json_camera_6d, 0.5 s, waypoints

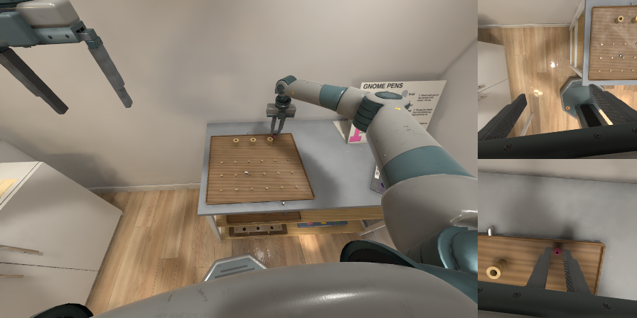R 198 -144 867, 0 62 79, 100 2 -1, 26. L -327 -125 359, 0 62 79, 98 -14 11, 128. Base. Camera 1455, 0 -62 -79
{"right": {"position": [0.198, -0.144, 0.867], "rotation": [0.026, -0.786, 0.617, 1.000, 0.021, -0.014], "gripper": 0.026}, "left": {"position": [-0.327, -0.125, 0.359], "rotation": [-0.180, -0.773, 0.608, 0.984, -0.141, 0.112], "gripper": 0.128}, "base": [0.000, 0.000, 0.000]}

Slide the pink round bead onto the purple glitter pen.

{"right": {"position": [0.198, -0.128, 0.884], "rotation": [0.026, -0.786, 0.618, 1.000, 0.021, -0.015], "gripper": 0.026}, "left": {"position": [-0.327, -0.125, 0.359], "rotation": [-0.180, -0.774, 0.608, 0.984, -0.141, 0.112], "gripper": 0.128}, "base": [0.000, 0.000, 0.000]}
